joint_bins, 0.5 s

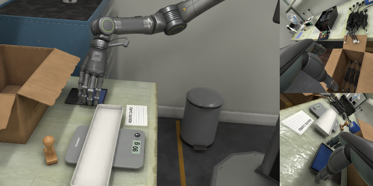R joints 18 45 73 70 -69 -57, 637 -541 29, 7 -8 -99, 71 71 0, 114, tips 18 -13 147, 25 124 148, 5 125 149, -15 125 145, -33 123 122. L joints 38 16 101 12 -100 13, 729 265 209, 0 0 -100, -100 0 0, 114, tips 18 13 147, 25 -124 148, 5 -124 149, -15 -125 145, -33 -123 122. Torso joints 748. Camera 1179 264 594, -60 -63 -50, -75 66 6

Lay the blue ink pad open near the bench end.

128 126 123 127 130 124 255 128 128 128 128 128 128 128 128 128 128 128 128 128 128 128 128 128 128 128 128 128 255 128 128 128 128 128 128 128 128 128 128 128 128 128 128 128 128
